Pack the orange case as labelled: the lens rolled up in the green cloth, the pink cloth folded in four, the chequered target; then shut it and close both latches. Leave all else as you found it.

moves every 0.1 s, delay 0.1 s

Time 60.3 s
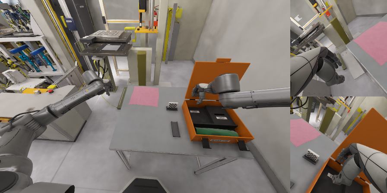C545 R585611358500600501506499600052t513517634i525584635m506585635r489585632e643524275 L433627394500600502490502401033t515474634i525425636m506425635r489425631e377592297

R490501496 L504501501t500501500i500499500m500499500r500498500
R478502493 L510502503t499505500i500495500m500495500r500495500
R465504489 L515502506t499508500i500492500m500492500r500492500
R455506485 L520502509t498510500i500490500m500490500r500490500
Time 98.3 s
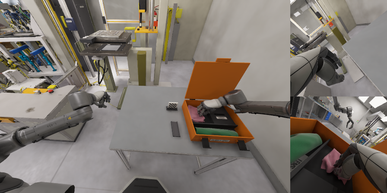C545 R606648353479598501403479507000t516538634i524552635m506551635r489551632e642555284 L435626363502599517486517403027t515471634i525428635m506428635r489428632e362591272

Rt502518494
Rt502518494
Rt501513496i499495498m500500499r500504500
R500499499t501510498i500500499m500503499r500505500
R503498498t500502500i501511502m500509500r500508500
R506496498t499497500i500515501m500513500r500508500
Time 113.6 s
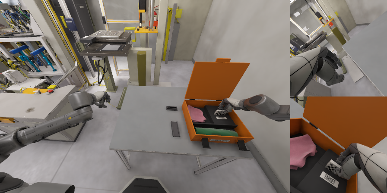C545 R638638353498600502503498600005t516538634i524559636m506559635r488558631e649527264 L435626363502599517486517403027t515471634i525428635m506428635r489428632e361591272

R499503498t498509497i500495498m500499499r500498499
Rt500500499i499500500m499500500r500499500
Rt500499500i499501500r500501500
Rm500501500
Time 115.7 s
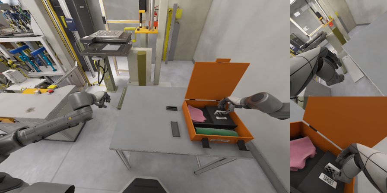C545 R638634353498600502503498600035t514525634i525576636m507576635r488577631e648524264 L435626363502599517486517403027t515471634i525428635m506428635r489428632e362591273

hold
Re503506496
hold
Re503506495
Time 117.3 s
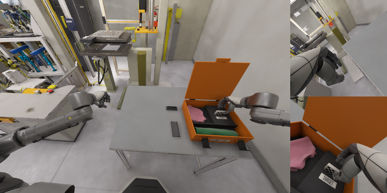C545 R638633353498600501503499600035t514525634i525576636m507576635r488577631e654538252 L435626363502599517486517403027t515471634i525428635m506428635r489428632e361591273

Re503517493
R499489499t499496500i500504500m500504500r500504500
R497475499
R493463501501500499500
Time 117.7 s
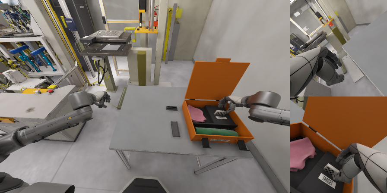C545 R638630353498600502503499600039t514523634i525578636m507578635r488579631e655542248 L435626363502599517486517403027t515471634i525428635m506428635r489428632e361591273

R490457503502501499500
R489454504503502499500
R489455503503503499500
R490462502503502499500
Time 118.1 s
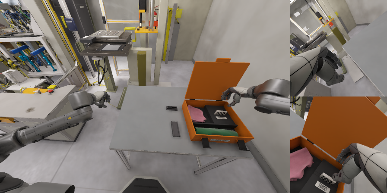C545 R634612355500600505505495600042t514521634i525580636m507580635r488581631e655534245 L435626363502599517486517403027t515471634i525428635m506428635r489428632e362591273

R492472501
R495484500
R498494499500501500500
hold
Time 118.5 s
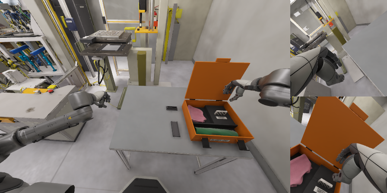C545 R631602355501600507507493600042t514521634i525580636m507580635r488581631e654530243 L435626363502599517486517403027t515471634i525428635m506428635r489428632e362591273

hold
hold
B495500500
B482500500
L499498497500500500500 B467500500
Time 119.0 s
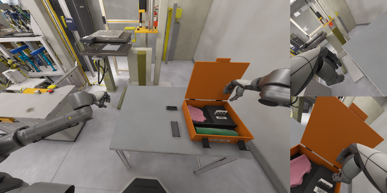C545 R631602355501600507507493599042t514521634i525580636m507580635r488581631e654530242 L435626362502599517486517403027t515471634i525428635m506428635r489428632e361591272

B455500500
B448500500
B446500500
B451500500
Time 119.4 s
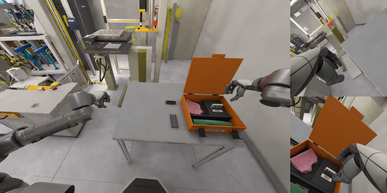C545 R631601354501600507508493599042t514521634i525580636m507580635r488581631e654530242 L435626362502599517486517403027t515471634i525428635m506428635r489428632e361591272

B462500500
B477500500
B491500500
hold
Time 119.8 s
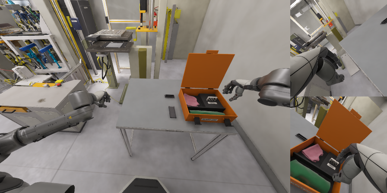C545 R631601356501600508507492599042t514521634i525580636m507580635r488581631e654531246 L435626364502598517486517403027t515471634i525428635m506428635r489428632e362591275

hold
hold
hold
hold
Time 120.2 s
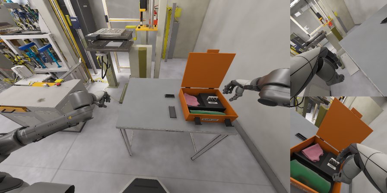C545 R631602355501600507507493599042t514521634i525580636m507580635r488581631e654530243 L435626363502599516486517402027t515471634i525428635m506428635r489428632e361591272

hold
hold
L500500500
hold
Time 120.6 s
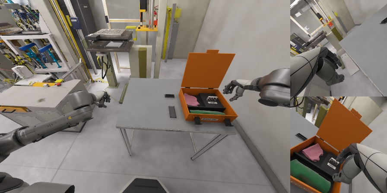C545 R631602355501600507507493599042t514521634i525580636m507580635r488581631e654530243 L435626363502599517486517402027t515471634i525428635m506428635r489428632e361591273

R499496500
R498488508
R496479518501500500500
R493469527502500500500
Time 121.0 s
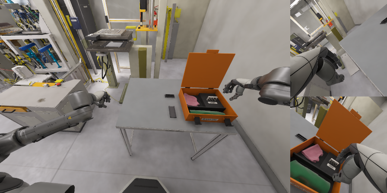C545 R631600357501600507507493599042t514521634i525580636m507580635r488581631e654531245 L435626363502599517486517403027t515471634i525428635m506428635r489428632e361591273

R491462534
R492459538502500499500
R493459538502500499500
R493459537502500499500
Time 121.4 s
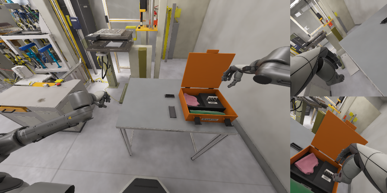C545 R628585372501600509507490599042t514521634i525580636m507580635r488581631e652532256 L435626363502599517486517402027t515471634i525428635m506428635r489428632e361591273

R494459535503500499500
R494459534e485495535
R494460535502500500500e482494536
R493463539503500500500e478495540
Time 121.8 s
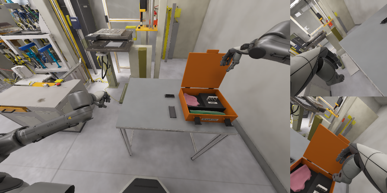C545 R626567388501599512507488599042t514521634i525580636m507580635r488581631e647531271 L435626363502599517486517402027t515471634i525428635m506428635r489428632e361591273

R492469542503500499500
R493474546
R494479549
R494482550
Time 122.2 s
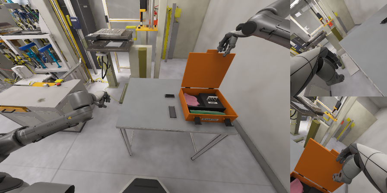C545 R623553407500599514507486599042t514521634i525580636m507580635r488581631e636529290 L435626363502599517486517402027t515471634i525428635m506428635r489428632e361591273

R494488544
R496499529
R499506514
R503505504
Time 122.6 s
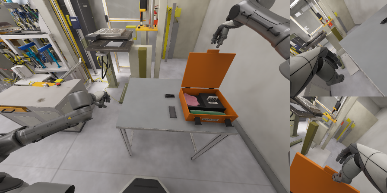C545 R621549425500599514506486599042t514521634i525580636m507580635r488581631e617527308 L435626362502599517486517402027t515471634i525428635m506428635r489428632e362591272

R503502499
hold
hold
hold
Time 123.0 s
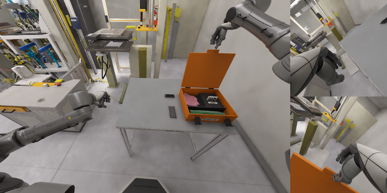C545 R621550427501599515507485599042t514521634i525580636m507580635r488581631e615528310 L435626362502599517486517402027t515471634i525428635m506428635r489428632e361591272

hold
R501500497
hold
hold
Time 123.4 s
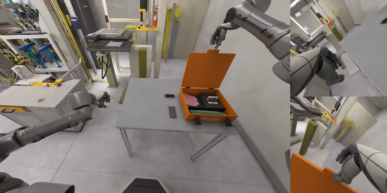C545 R622550427501599515507485599042t514521634i525580636m507580635r488581631e616528309 L435626362502599517486517402027t515471634i525428635m506428635r489428632e362591272

hold
hold
R499508496
R499516493e509507496
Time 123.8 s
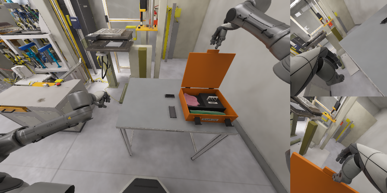C545 R622551427501599515507485599042t514521634i525580636m507580635r488581631e616528309 L435626362502599517486517402027t515471634i525428635m506428635r489428632e362591272

R500519492
R501517493
R500510495499500501500
hold
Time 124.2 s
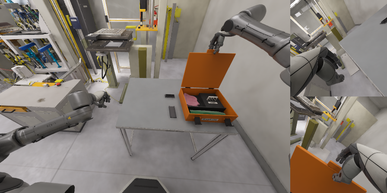C545 R621559425501599515507485599042t514521634i525580636m507580635r488581631e621531306 L435626362502599517486517402027t515471634i525428635m506428635r489428632e361591272

R499499499500500500500
Rt501503500i500497500m500499500r500499500
Rt501507500i500494500m500495500r500495500
Rt502509500i500491500m500492500r500492500
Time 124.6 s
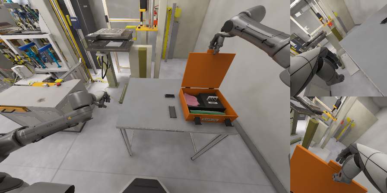C545 R622559425501599514507486599040t514523634i525578636m507580635r488580631e622532306 L435626362502599517486517402027t515471634i525428635m506428635r489428632e362591272

Rt502510500i500494500m500490500r500490500
Rt501504500i500494500m500495500r500496500
Rt500503500i500495500m500495500r500495500
Rt500502499i500497499m500499500
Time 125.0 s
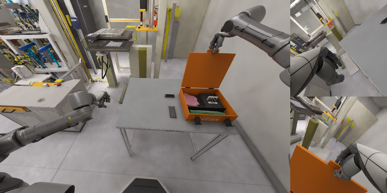C545 R622559425501599514507486599021t516532634i525569636m507570635r488571631e622532306 L435626362502599517486517402027t515471634i525428635m506428635r489428632e361591272

Rt501512497i499493498m500496499
Rt500501500i500499500m500499500
Rt500506498i500496499m500498499
Rt501513495i499491497m499495498
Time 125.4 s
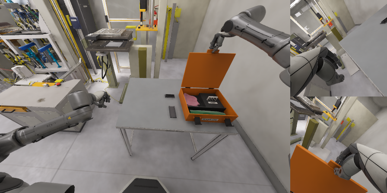C545 R622559425501599514507486599011t517538633i524565635m507567635r488568631e622532306 L435626362502599517486517402027t515471634i525428635m506428635r489428632e361591272

Rt499496502i500502501m500500501
Rt498493502i500503501m500503501r500499500
R500498496t499498501i500499500m500502501r500496500
R499498486502500500500t499497500i500502500r501500500
